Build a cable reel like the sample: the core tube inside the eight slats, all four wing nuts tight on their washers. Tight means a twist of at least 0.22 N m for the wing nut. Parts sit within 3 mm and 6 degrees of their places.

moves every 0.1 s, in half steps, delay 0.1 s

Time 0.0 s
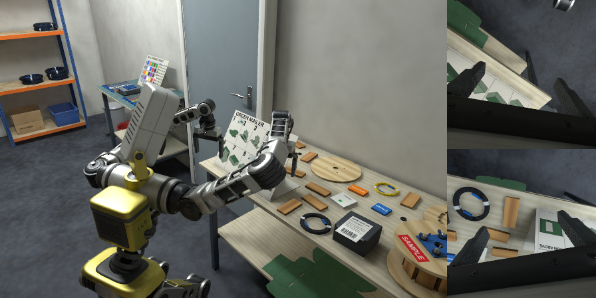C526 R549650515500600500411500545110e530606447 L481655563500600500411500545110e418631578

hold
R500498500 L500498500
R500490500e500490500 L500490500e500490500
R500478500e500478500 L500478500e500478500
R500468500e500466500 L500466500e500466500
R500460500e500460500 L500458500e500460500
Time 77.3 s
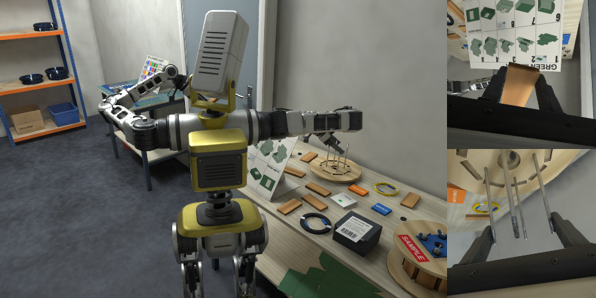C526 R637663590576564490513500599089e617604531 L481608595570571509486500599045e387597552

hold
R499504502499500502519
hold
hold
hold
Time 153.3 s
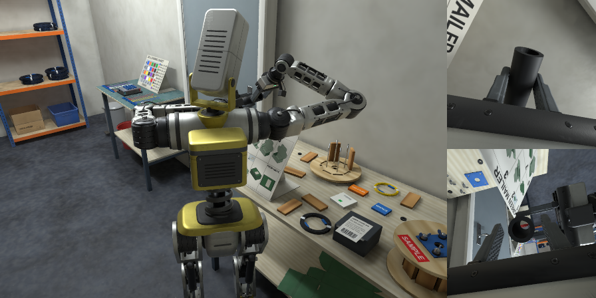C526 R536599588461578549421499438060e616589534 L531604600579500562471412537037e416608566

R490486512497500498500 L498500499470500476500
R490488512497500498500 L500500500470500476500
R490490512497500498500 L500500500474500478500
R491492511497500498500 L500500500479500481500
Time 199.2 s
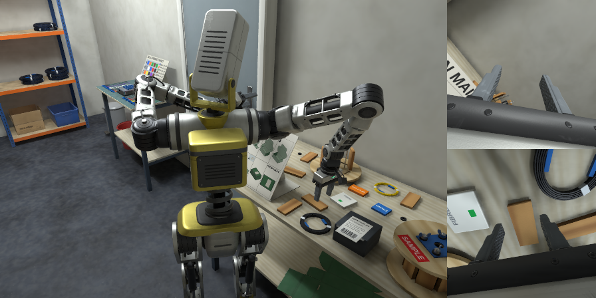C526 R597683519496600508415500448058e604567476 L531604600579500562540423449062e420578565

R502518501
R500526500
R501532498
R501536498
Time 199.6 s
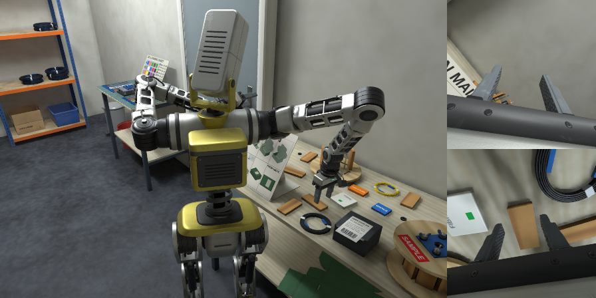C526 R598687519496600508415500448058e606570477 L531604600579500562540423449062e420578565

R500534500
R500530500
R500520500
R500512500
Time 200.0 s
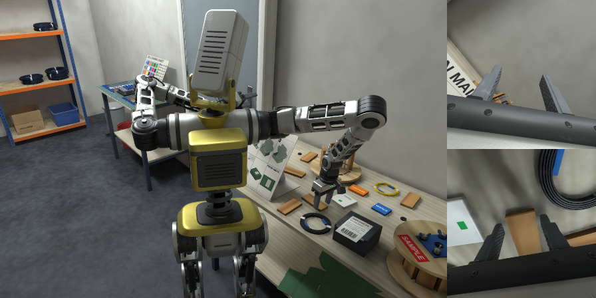C526 R598694519495600508415500448058e610577479 L531604600579500562540423449062e420578565

hold
R500502500
hold
hold
R500500500500500500460
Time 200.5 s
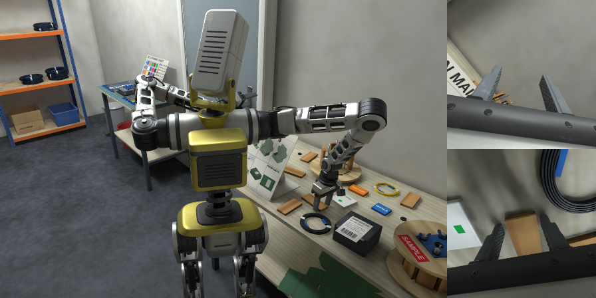C526 R598695519496600508415500448058e610579479 L531604600579500562540423449062e420578565

R500500500500500500460
R500500500500500500460
R500500500500500500490
R500500500500500500490
R500500500500500500490
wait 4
R500492500
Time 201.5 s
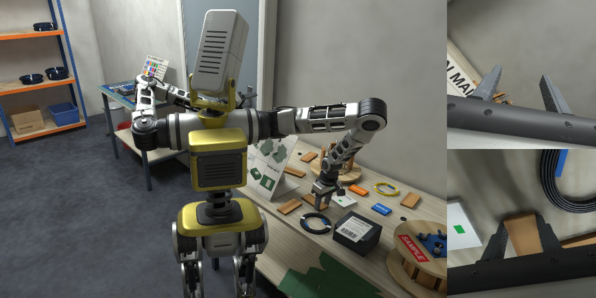C526 R598695519495600508415500448045e610579479 L531604600579500562540423449062e420578565

R500484500e493488493
R500474500e489478491
R501464503e484466495
R506454509e483456501
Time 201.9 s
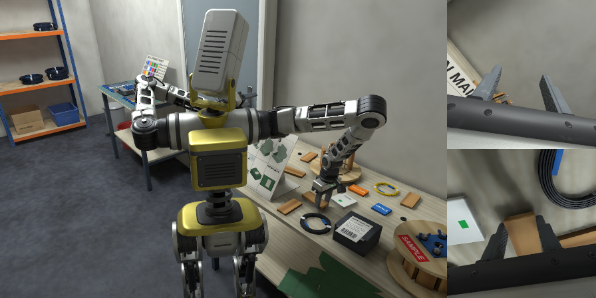C526 R598691519496600507415500448045e609576478 L531604600579500562540423449062e420578565

R510448518e482450505
R516442527500498500500e482452510
R522440536e481458507
R526440541500496500500e481468500
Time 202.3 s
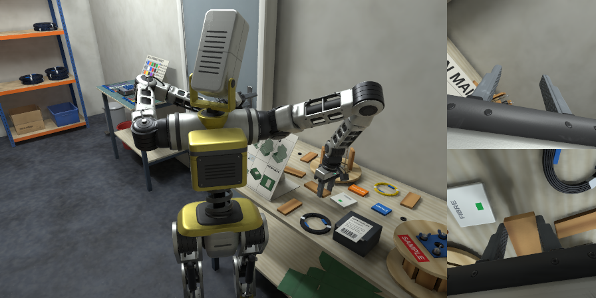C526 R600679524496600507415500447045e605566479 L531604600579500562540423449062e420578565

R527440543e484480492
R526440545502498501500
R522442547502498501500
R514446552502496501500
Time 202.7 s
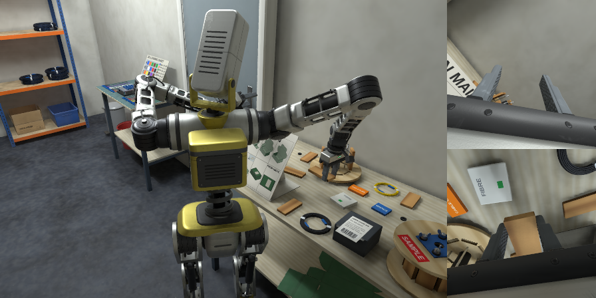C526 R606666533495600508416500445045e602561478 L531604600579500562540423449062e420578565

R505448555503496502500
R496452562505498503500
R489454565507498504500
R487456565507498504500
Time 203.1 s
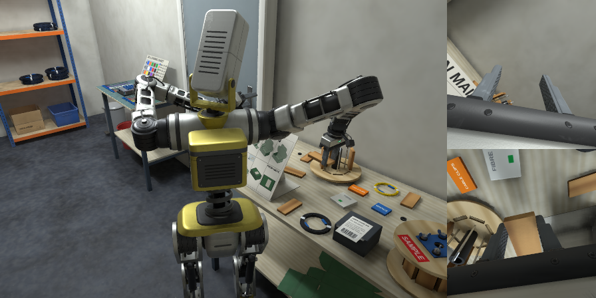C526 R607655545493599510418500443045e602561479 L531604600579500562540423449062e420578565

R485456564507498504500
R482456565507498504500
R482458565506498506500
R484460566506498506500
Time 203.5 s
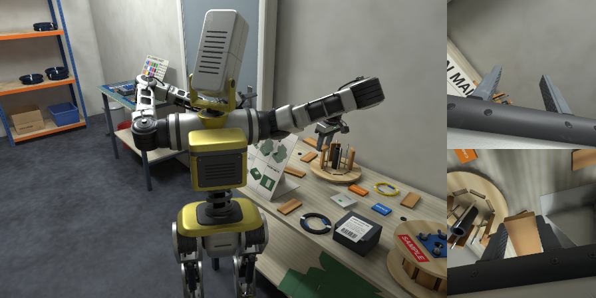C526 R603646559490598514419500442045e606563484 L531604600579500562540423449062e420578565

R483458567507498504500
R483454567507498504500
R484452566507498504500
R484454566507498504500
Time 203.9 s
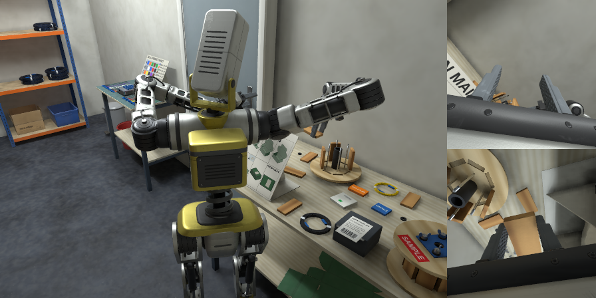C526 R600636574486597518420500441045e611567492 L531604600579500562540423449062e420578565

R483454567507498504500
R481456566507498504500
R480456564507498504500
R473460556508498505500
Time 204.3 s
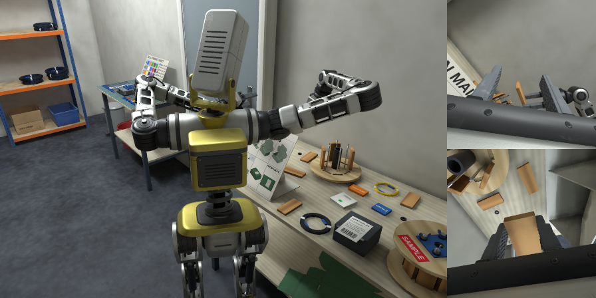C526 R596626588483596522421500439045e615571503 L531604600579500562540423449062e420578565

R462466547510498507500
R448474533513498509500
R434478521516500513500e501504506
R423482512519500515500
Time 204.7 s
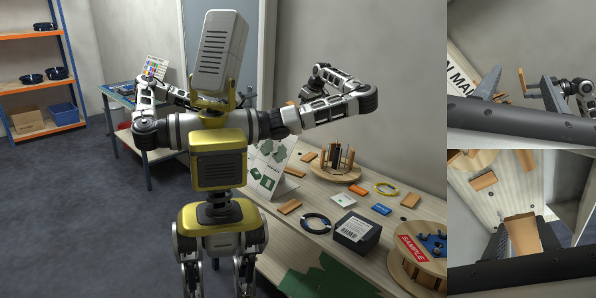C526 R587620597477593530421500438045e617577511 L531604600579500562540423449062e420578565

R420484506519500515500
R418484502519498515500
R417484503518498516500
R417484503520500517500
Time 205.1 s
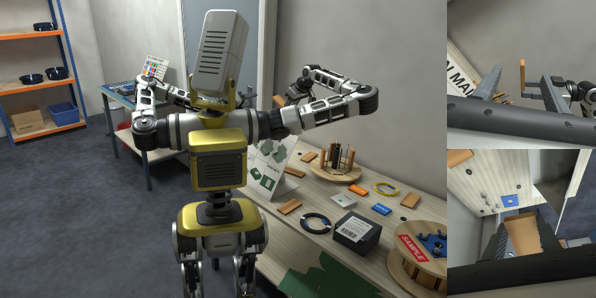C526 R569616598468585542421501438045e617577510 L531604600579500562540423449062e420578565

R419486504521500516500
R422486502517500514500
R426486497514500511500
R434490491511500509500e501506517
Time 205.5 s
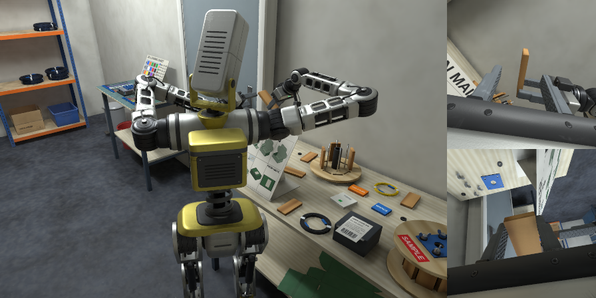C526 R552613599460575553421501439045e618579512 L531604600579500562540423449062e420578565

R443494485507498507500
R455496478505498503500
R463498476
R467500477
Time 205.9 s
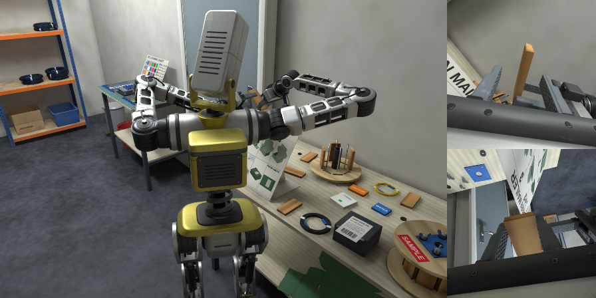C526 R541612595457570556421501438045e618580515 L531604600579500562540423449062e420578565

R473500480
R479500484
R486500489
hold
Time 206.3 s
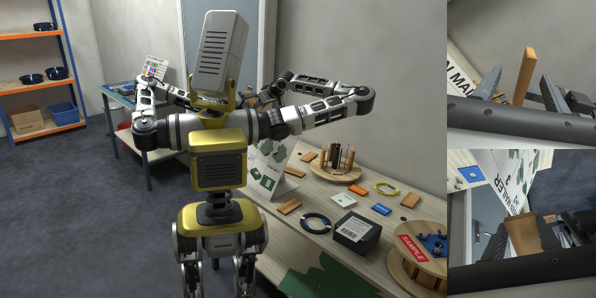C526 R535612591457570556421501438045e617580517 L531604600579500562540423449062e420578565

R498500499
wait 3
L500500500500500500460
L500500500500500500460
L500500500500500500460
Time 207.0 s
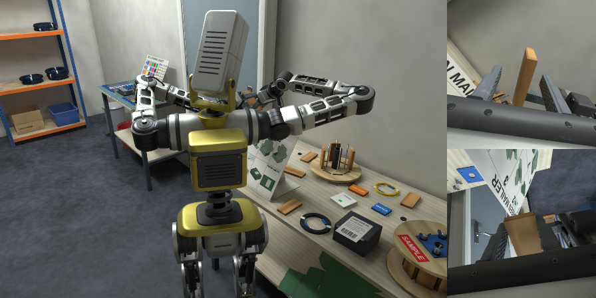C526 R535612591456570556422501438045e617579518 L531604600579500562540423449051e420578565

L500500500500500500478
hold
hold
hold
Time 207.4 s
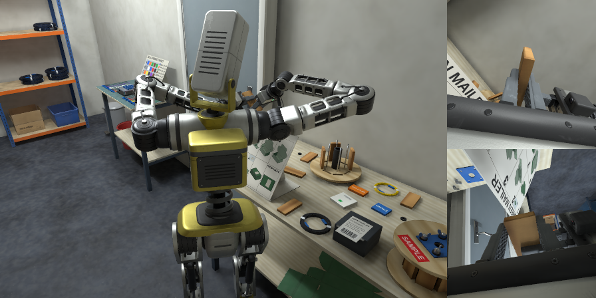C526 R535612591456570556422501438045e617579518 L531603600579500561539423449011e420578565

hold
R500498500500500500519
hold
R501500498
hold
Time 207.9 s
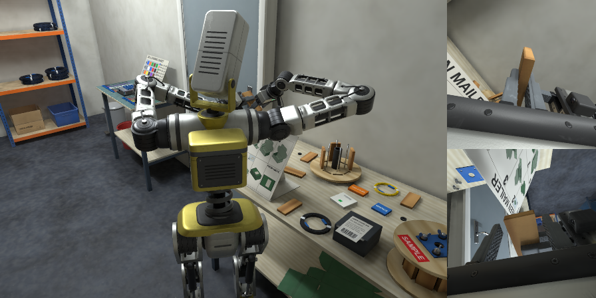C526 R535612591456570556422501438064e617579518 L531604600579500562540423449011e420578565

hold
hold
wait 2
R499500502
hold
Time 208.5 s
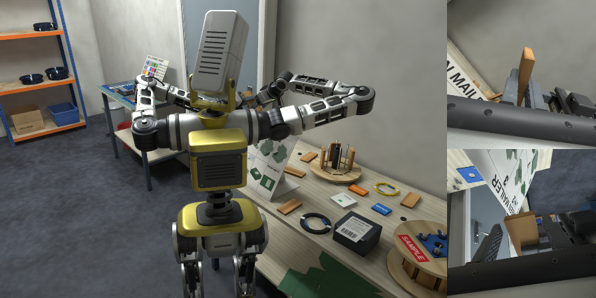C526 R535612591456570556422501438064e617580518 L531604600579500562540423449011e420578565

hold
hold
R501498498 L500500500497500498500
R501496498 L500500500493500493500
R499494497498500499500 L500500500484500487500
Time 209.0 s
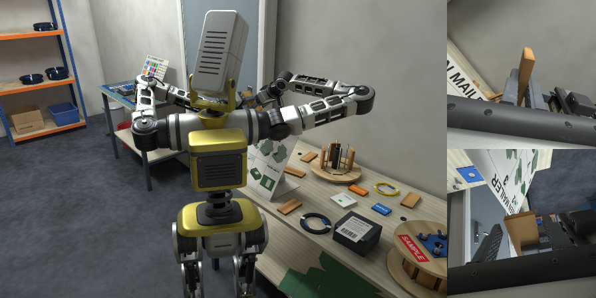C526 R535612591456570556422501438064e617579518 L531604600579500562539423450011e420578565

R499490497497500498500 L500500500479500484500
R502486497497500498500 L498500499474500478500
R502484497497502498500 L498500499470500476500
R502484497497500498500 L500500500469500475500
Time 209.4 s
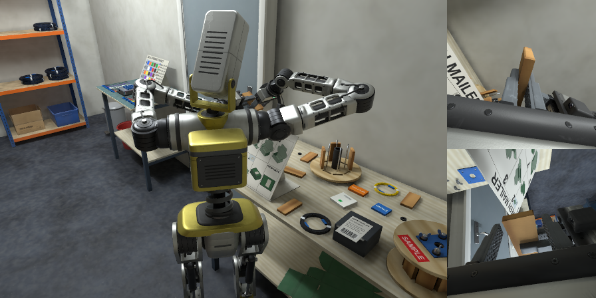C526 R535610590457572555422501438064e617577518 L531604600579500562529412462011e419583566

R503484495497500498500 L499500502469500475500e493530503
R503484495497500498500 L499500502469500475500
R503484495497500498500 L500500500469500475500
R503486495497500498500 L498502499469500475500
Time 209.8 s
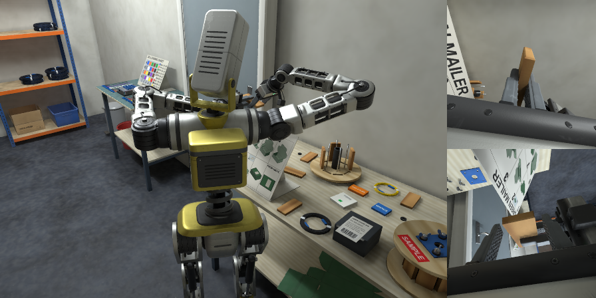C526 R536606589459574553421500438064e616574517 L531604600579500562512402485011e417590567

R502486497497500498500 L500500500469500475500
R501484498497500498500 L501500498470500476500
R502484501497500498500 L500500500470500476500
R500484504497500498500 L500500500469500475500
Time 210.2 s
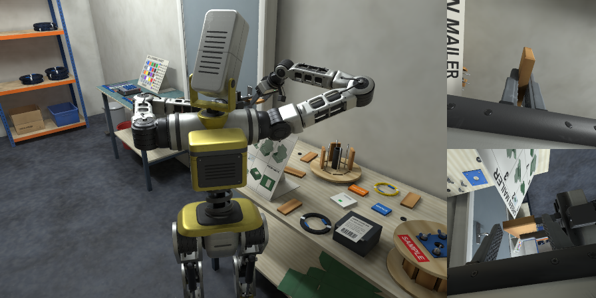C526 R536603588460576551421500438064e615571516 L531604600579500562494401508011e416598567

R496486507496500495500 L500500500469500475500e501528498
R493486507 L500500500469500475500
R493486507497500498500 L500498500469500475500
R493488507497500498500 L502500501469500475500
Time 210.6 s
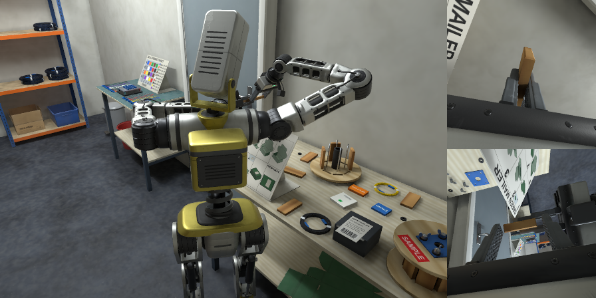C526 R535600590462578549421501438064e612565517 L531604600579500562476408531011e416605567

R492488509497500498500 L502500501469500475500
R492488509497500498500 L500500500469500475500
R493488510497500498500 L500500500470500476500
R495490508497500498500 L501500498474500478500
